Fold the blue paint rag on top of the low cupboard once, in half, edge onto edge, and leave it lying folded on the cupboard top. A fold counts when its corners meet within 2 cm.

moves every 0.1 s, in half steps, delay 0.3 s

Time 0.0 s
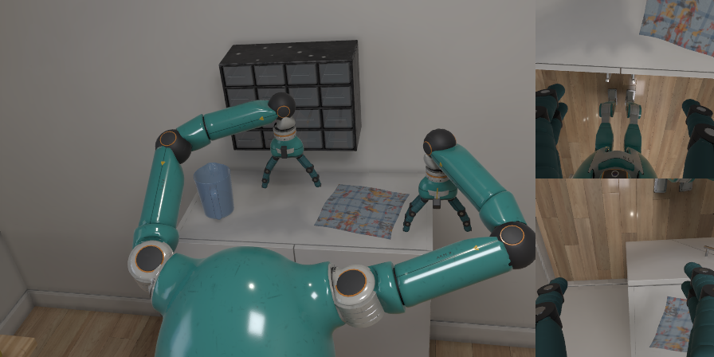C533 R575738546500600500402500521126t500425646i512574647m488574647e596700477 L487726595500600500598500478126t500575645i512426647m488426647e415682581

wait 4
Re503506505
hold
R498500501
hold
Re505510504
hold
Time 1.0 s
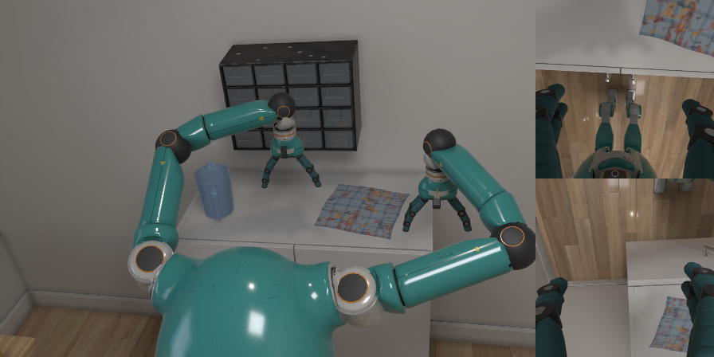C533 R575738546500600501402500521126t500425646i512574647m488574647e596701477 L487726595500600500598500478126t500575645i512426647m488426647e415682581

hold
R500502500
Re504508507
hold
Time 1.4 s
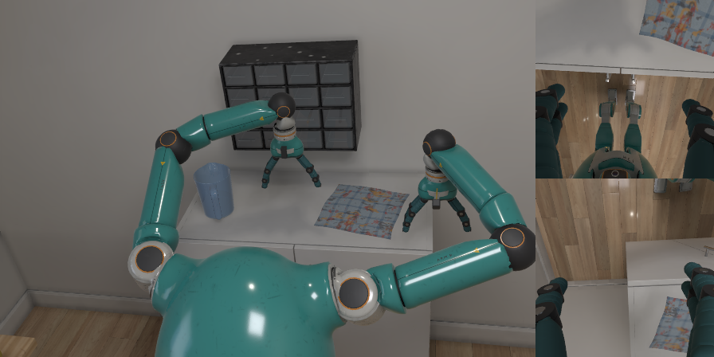C533 R575738546500600501402500521126t500425646i512574647m488574647e597702478 L487726595500600500598500478126t500575645i512426647m488426647e415682581

R499500503
Re503510505
hold
R498498501501498502500e503510505
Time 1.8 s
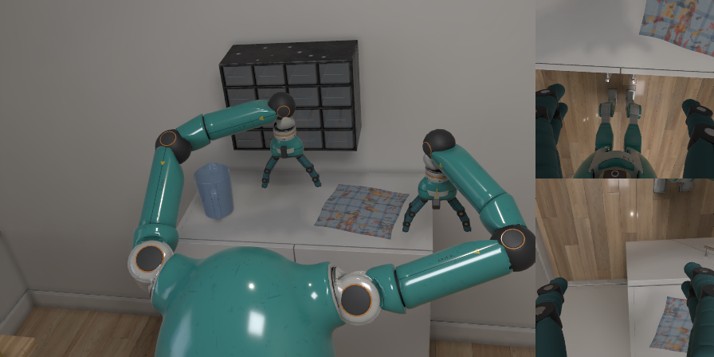C533 R575738546501600501402500521126t500425646i512574647m488574647e597703478 L487726595500600500598500478126t500575645i512426647m488426647e415682581

Re504512507
R500500500
R500502500e504514507
Re505518511
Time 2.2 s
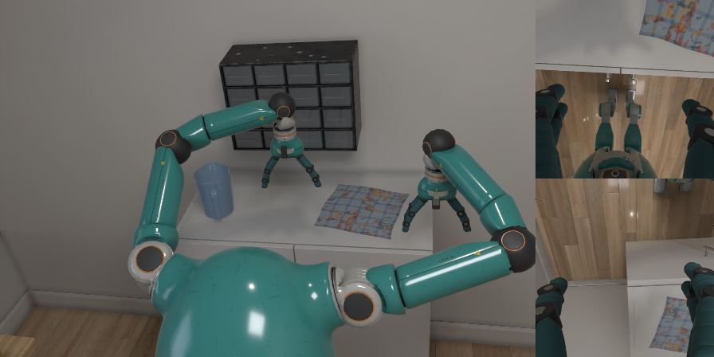C533 R575738546500600501402500521126t500425646i512574647m488574647e598705479 L487726595500600500598500478126t500575645i512426647m488426647e415682581

Re505518511
Re505520511
Re505526516
R497502507500498500500t500506500i500494500m500494500e504522521 L502502503500498500500t500494500i500506500m500506500
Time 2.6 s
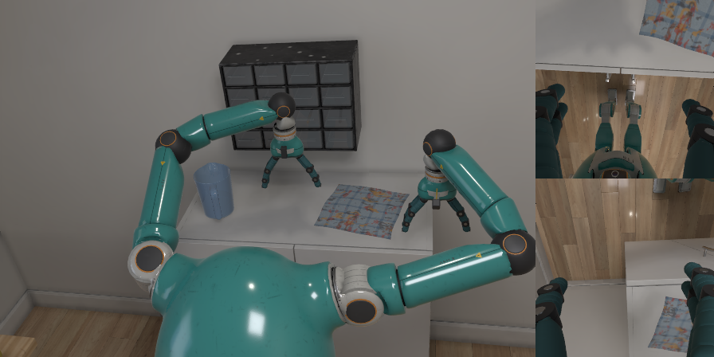C533 R575738546500600501402500521126t500425646i512574647m488574647e599708481 L487726595500600500598500478126t500575645i512426647m488426647e415682581

R492508521501490497500t500512500i500488500m500488500e499492517 L507510512501490497500t500488500i500512500m500512500
R489512532501482494500t500511500i500489500m500489500e493464511 L509518518502482496500t500488500i500512500m500512500
R490514534501482494500t500509499i500490499m500490499e494474518 L508520521502482496500t500490500i500511500m500511500
R492514533502482496500t500507500i500489500m500489500e501516537 L508520521502482496500t500493500i500511500m500511500
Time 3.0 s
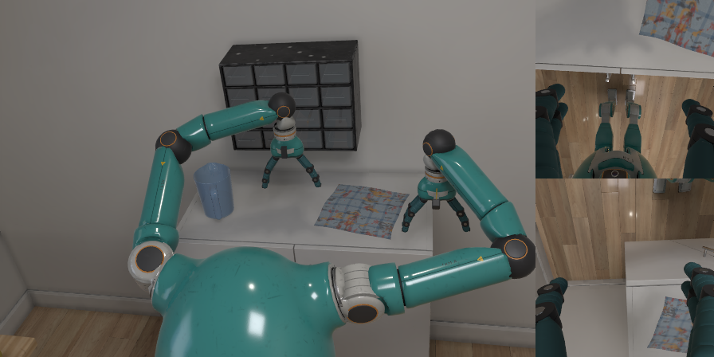C533 R575738547500600501402500521126t500426646i512572647m488572647e600713484 L487726595500600500598500479126t500574646i512427647m488427647e415682581

R490514534503482498500t500506500i500489500m500489500e504542549 L510518520502482496500t500495500i500511500m500511500
R488516538502480496500t500506500i500488500m500488500 L514522522503480493500t500495500i500511500m500511500
R484520550503474493500t500507500i500489500m500489500 L516528530503474493500t500494500i500511500m500511500
R480522559505468492500t500507500i500489500m500489500 L518534536505468492500t500492500i500511500m500511500
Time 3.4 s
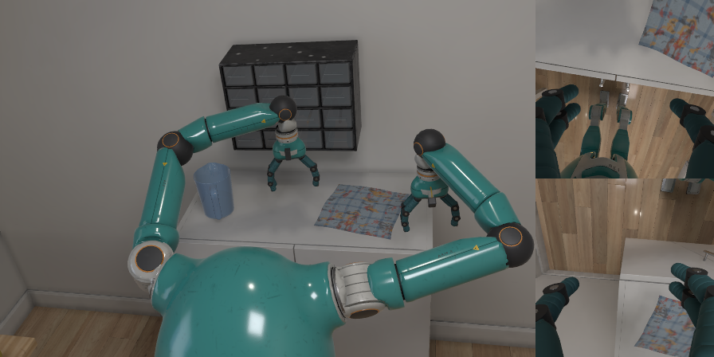C533 R573741554504600502400503508100t500440646i512557647m488557647e599711489 L489730600503600502600497492100t500560646i512443647m488443647e416684581

R482524563505468492500t500508500i500488500m500488500 L519534538505468492500t500492500i500511500m500511500
R481526561505468492500t500509500i500488500m500488500 L518534536505468492500t500491500i500512500m500512500
R481526561505466492500t500509500i500488500m500488500 L518534536505466492500t500491500i500512500m500512500
R481524561505466492500t500509500i500488500m500488500 L520534537504468491500t500491500i500512500m500512500
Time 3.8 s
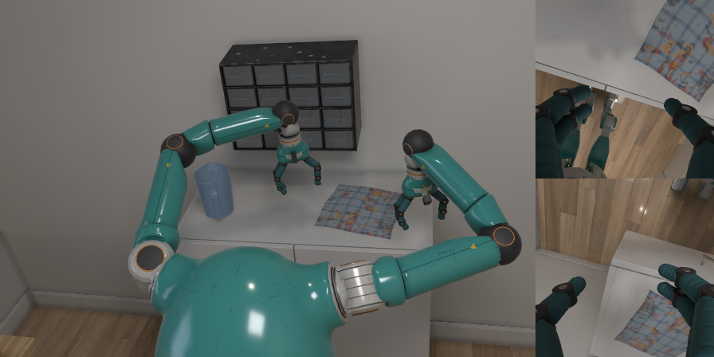C533 R570745565507600505401507488079t500448646i512544647m488544647e598721503 L493736606507600505599492512080t500553646i512456647m488456647e417687583

R481524561505468492500t500509500i500488500m500488500 L520536537504468491500t500491500i500513500m500513500
R483526560506468491500t500512500i500494500m500494500 L519534538505466492500t500489500i500506500m500506500
R483526560506468491500t500512500i500494500m500494500 L519532535505468492500t500488500i500506500m500506500
R483524560505468492500t500512500 L519534535505468492500t500487500i500504500m500504500
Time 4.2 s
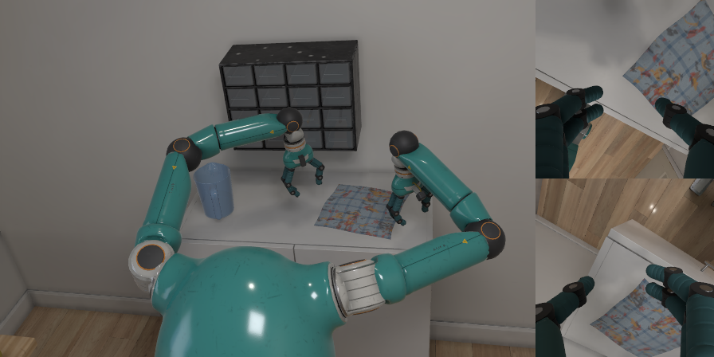C533 R566751578510599510408514464055t500458646i512530647m488530647e594727516 L497744614511599510592486535055t500542646i512470647m488470647e420691584

R481524561505468492500t500503499i500497499m500497499 L520536537505468492500t500496499i500503499m500503499
R481526561505466492500t500511497i500490497m500490497 L520534537505468492500t500489496i500510497m500510497
R483526560505466492500t500504500i500499500m500499500 L519534535505466492500t500497499i500501499m500501499
R483524560505468492500t500511497i500494498m500494498 L519534535506466491500t500489497i500506498m500506498
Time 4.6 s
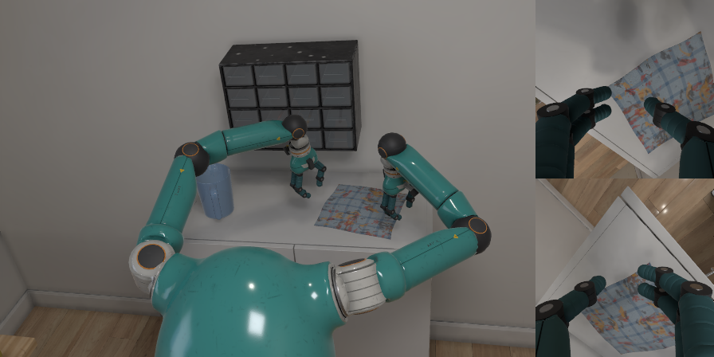C533 R563756592513598516420520443033t500472646i512522647m488522647e589731525 L502752623513598516580480557033t500529646i512478647m488478647e425695585

R483524560505468492500t500499501i500504501m500504501 L519534538506468491500t500501501i500496501m500496501
R484522557505470492500t500499501 L517534534505470492500t500499500i500501500m500501500
R485520549506474494500e483498522 L516530530503474493500t500503502i500496502m500496502
R489516540504478495500e488496515 L515522524503478493500
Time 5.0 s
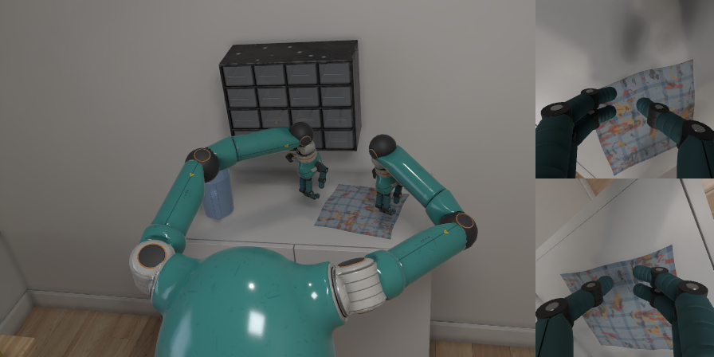C533 R559762606514596523439526426020t500479645i512517646m488517646e584733532 L506759631514596523561473574021t500521644i512483645m488483645e431700584

R492512529502484496500e490500511 L510516517502484496500
R493508519503490498500 L506510510502490499500i500499500m500499500
hold
L501500502
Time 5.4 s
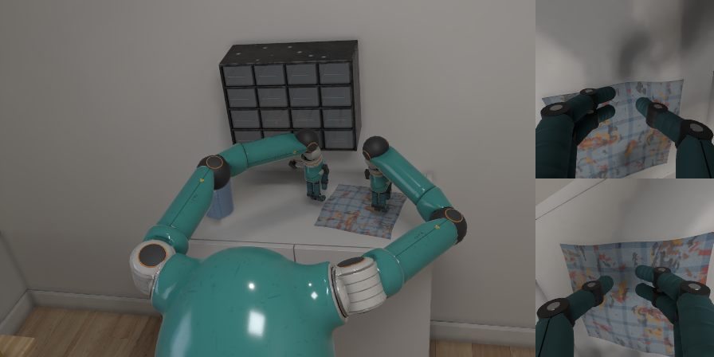C533 R556766617514595528457531415024t500478645i512520646m488520646e580733538 L510766638514595528543468584023t500521645i512481646m488481646e437706583

R500500500500500500500
hold
hold
R518518498498500501500 L513518499498500501500
